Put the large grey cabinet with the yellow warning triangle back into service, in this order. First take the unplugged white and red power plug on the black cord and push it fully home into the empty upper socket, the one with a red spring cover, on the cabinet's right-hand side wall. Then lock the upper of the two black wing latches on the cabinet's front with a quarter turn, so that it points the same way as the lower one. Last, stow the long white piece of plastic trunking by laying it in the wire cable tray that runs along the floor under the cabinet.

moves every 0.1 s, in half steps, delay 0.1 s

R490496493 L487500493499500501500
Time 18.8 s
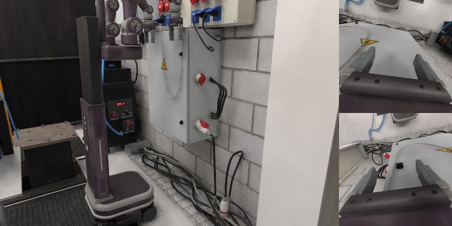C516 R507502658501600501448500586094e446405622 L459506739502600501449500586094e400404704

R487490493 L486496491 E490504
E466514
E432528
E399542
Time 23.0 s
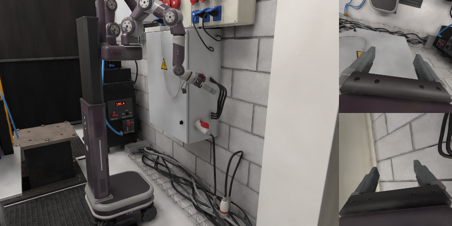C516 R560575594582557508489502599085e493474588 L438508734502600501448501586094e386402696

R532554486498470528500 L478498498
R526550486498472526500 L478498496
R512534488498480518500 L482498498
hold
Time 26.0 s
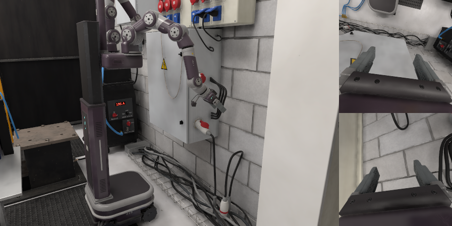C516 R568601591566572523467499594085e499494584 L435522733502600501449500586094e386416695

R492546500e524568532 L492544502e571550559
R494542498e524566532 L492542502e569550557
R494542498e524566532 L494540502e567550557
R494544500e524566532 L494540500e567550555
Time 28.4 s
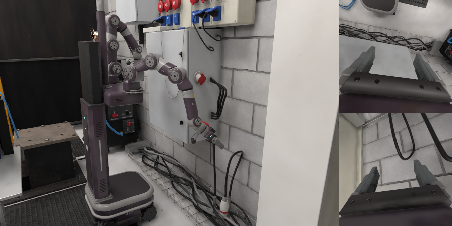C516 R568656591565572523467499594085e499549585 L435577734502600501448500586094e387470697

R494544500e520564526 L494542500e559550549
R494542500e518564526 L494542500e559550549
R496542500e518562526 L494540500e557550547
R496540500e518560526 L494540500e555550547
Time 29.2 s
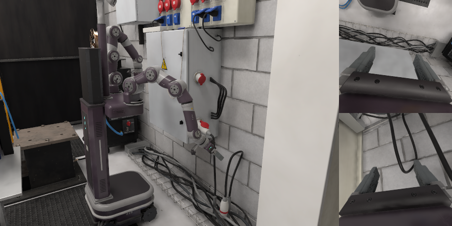C516 R568674591565572523467499594085e499567585 L435595734502600501449500586094e388488697

R494540502e518560524 L494540500e556550545
R494540500e518560524 L496540502e554550545
R496536500e516558522 L496536500e552550541
R496532500e516552524 L496530500e548548539
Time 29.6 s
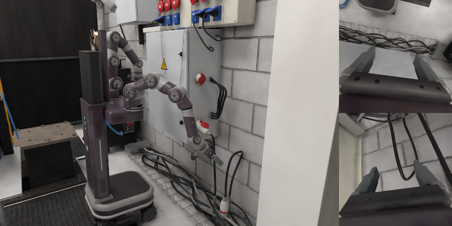C516 R568682591565572523467499594085e499576585 L435604734502600501448500586094e388498697

R496524500e518544522 L494522500e550538541
R496518500e518536522 L494518500e554526543
R496510500 Le555516547
hold
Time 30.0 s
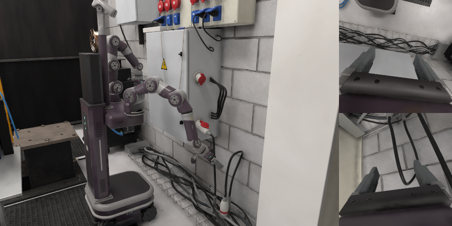C516 R568686591565572523467499594085e500580585 L435608734502600501449500586094e387503696

L494502502
L494502502
hold
hold
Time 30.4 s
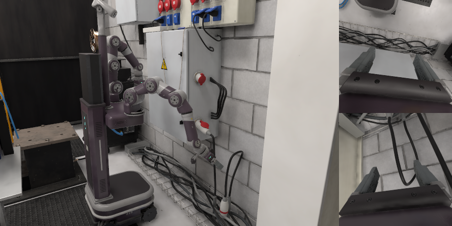C516 R568686591565572524467499594085e500580585 L435608734502600501448500586094e387502696

hold
R496506500e516526522 L496506500e554512545
R496516500e516536522 L496514500e554522545
R494526502e516546522 L494524500e554532543
R494534502e516552522 L494534500e554540543
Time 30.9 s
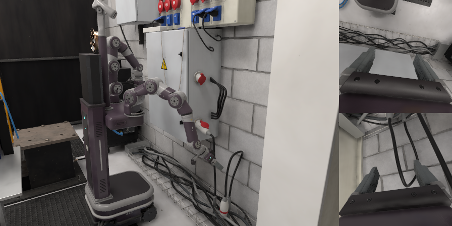C516 R568689591565572523467499594085e499583585 L435611734502600501449500586094e387505696

R496542500e516562522 L494542500e556546545
R496550500e518570522 L496550500e557550549
R496554500e518572522 L496554500e559552549
R496552502e516570522 L496552500e557552547
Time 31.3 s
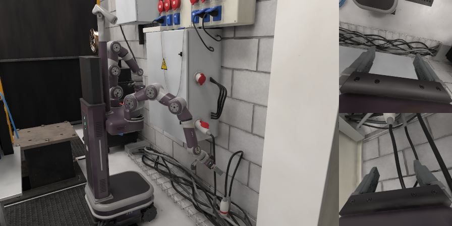C516 R568699591565572523467499594085e500593585 L435621734502600501449500586094e388514697

R496546502e516564522 L496546500e554550543
R496542500e514562520 L494542500e552550541
R496540500e514558520 L494540500e548550539
R496540500e514560520 L496540500e548550539
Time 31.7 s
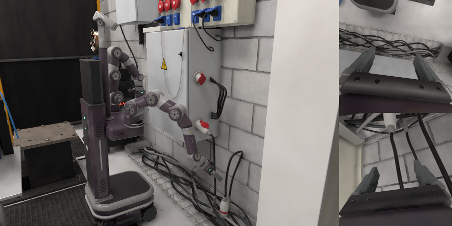C516 R568709591565572523467499594085e500602585 L435630734502600501449500586094e389523698

R496542500e514562520 L496544502e552550541
R496542500e514562520 L496544502e550550541
R496544502e514562518 L496544500e550550539
R496542502e516560518 L496540500e548550539
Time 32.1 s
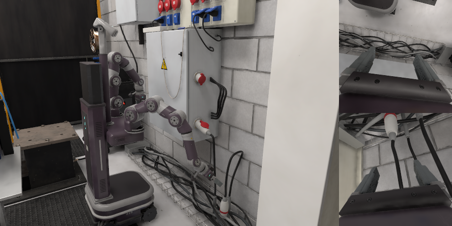C516 R568718591565572523467499594085e500611586 L435639734502600501448500586094e389533698

R496544500e514562518 L496542500e550550539
R496544500e514562518 L496546500e550550539
R496542500e512560518 L496544500e548550539
R496542502e512560518 L496542500e546550537
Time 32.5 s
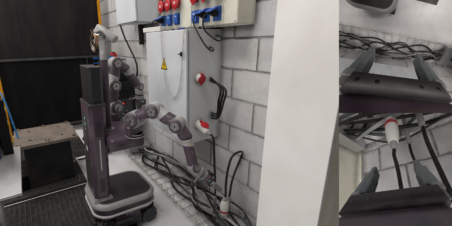C516 R568727591565572524467499594085e500621586 L435649734502600501449500586094e389542698

R496542500e512560518 L496542500e546550537
R496542500e514560516 L496542500e546550537
R496542500e514560516 L496544500e546550537
R496544502e512562518 L496544500e546550537
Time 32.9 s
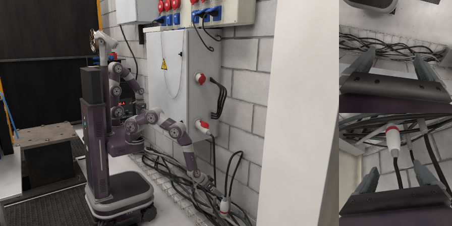C516 R568736591565572524467499594085e500630586 L435657734502600501449500586094e389551698

R496546502e512562518 L496544500e546550537
R498542500e512560516 L496542500e546550537
R496540500e512558516 L496542500e544548534
R496536500e512554516 L496540500e542548534
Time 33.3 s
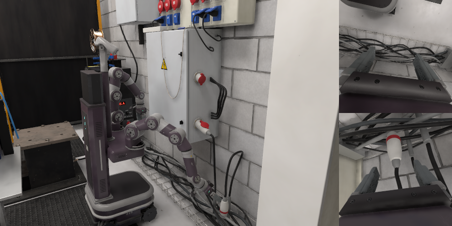C516 R568745591565572524467499594085e500639586 L435666734502600501449500586094e389560698

R496532502e512550516 L496534500e538548530
R498524500e510542516 L498524502e536540528
R496514500e510532514 L498514502e540524532
Re512522514 L496506500
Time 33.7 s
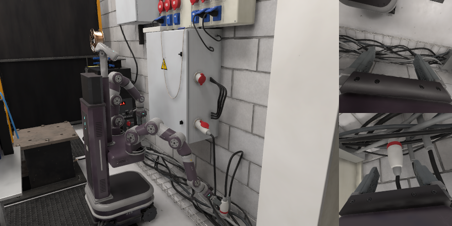C516 R568750591565572523467499594085e500644586 L435672734502600501449500586094e388567697

hold
hold
hold
R522520512
R546538523500502502500
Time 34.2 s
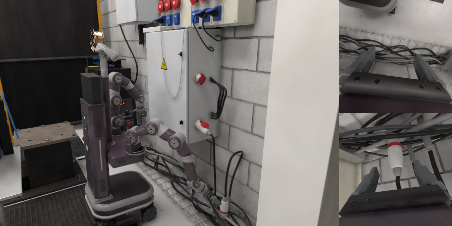C516 R568750591565572523467499594085e501646587 L435672734502600501449500586094e388567698

R552548525
R546544521
R536542518502500500500 L496500500
R530540516
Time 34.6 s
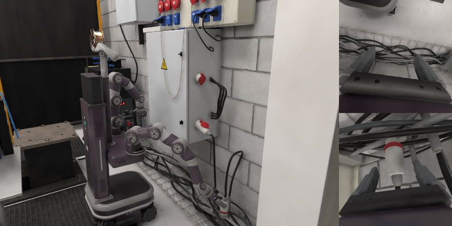C516 R579760595564573524467499594085e505659591 L435672734502600501449500586094e388567697

R524534516
R518524514
R506512508
R496502504
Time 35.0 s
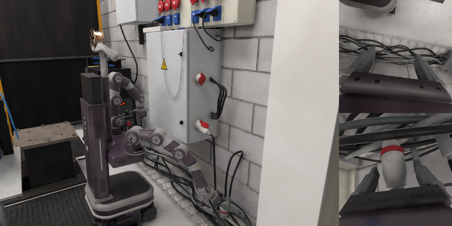C516 R585767598564573524467498594085e506667593 L435672734502600501449500586094e388567697

hold
hold
R496502504500500500460
R500504504500500500460
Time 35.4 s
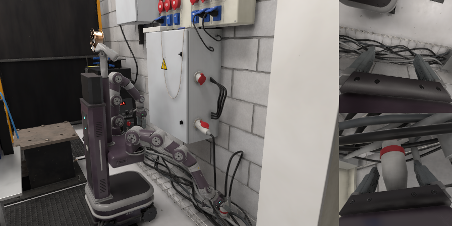C516 R586767598565573524467498595085e506668593 L435672734502600501449500586094e388567697

R498502504500500500460
R492498504500500500490
R490498504500498500490
R488498504500498500490
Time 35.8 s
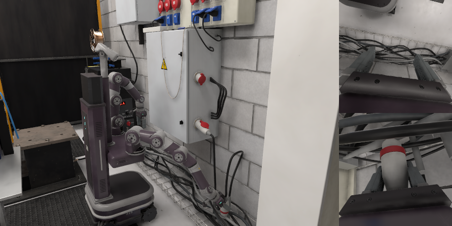C516 R587768598564573524467498595054e506670594 L435672734502600501449500586094e388567698

hold
hold
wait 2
R490466504
R490432504
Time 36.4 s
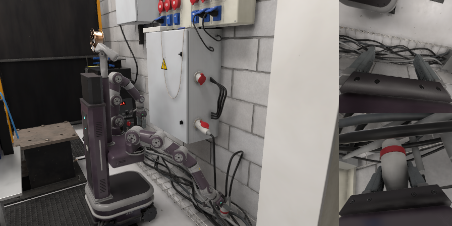C516 R587768598564573524467498594054e506668593 L435672734502600501449500586094e388567698

R490404506504500500500
R482400512512498502500
R478394518520494504500
R476390522528492504500
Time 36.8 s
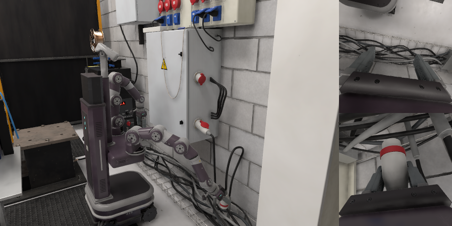C516 R586750599564572527467493594054e508647591 L435672734502600501449500586094e388567697

R474388524534492506500
R470388526538492506500
R464390526538492506500
R462394526540492506500
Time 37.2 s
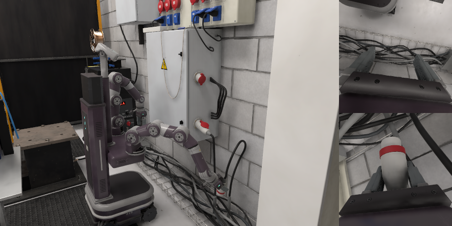C516 R580728603560566546464471589054e505629587 L435672734502600501449500586094e388567698

R458398528540490506500
R460406526538490506500
R474438516524494502500
R490472508510496500500
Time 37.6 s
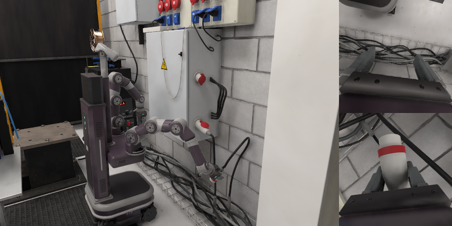C516 R573709608554555564462448577054e501619584 L435672734502600501449500586094e388567698

hold
R500494500
hold
R496490500504500498500
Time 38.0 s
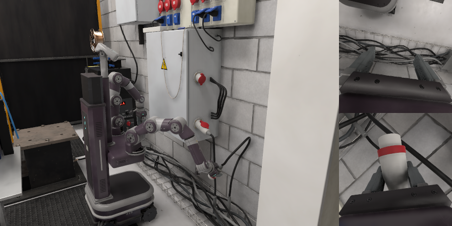C516 R572708609553554566462446575053e501619584 L435672734502600501449500586094e388567698

R486464502516500500500
R476436504528502502500
R472420504536502504500
R472420506538500504500
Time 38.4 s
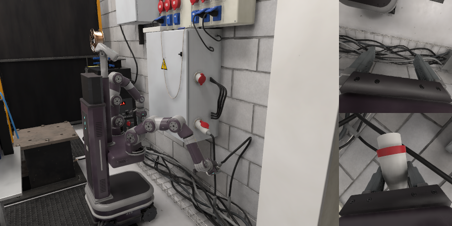C516 R568698610553544572465433566053e498615582 L435672734502600501449500586094e388567698

R476424506538500504500
R480426506538500502500
R482428506540500502500
R482430506540502502500
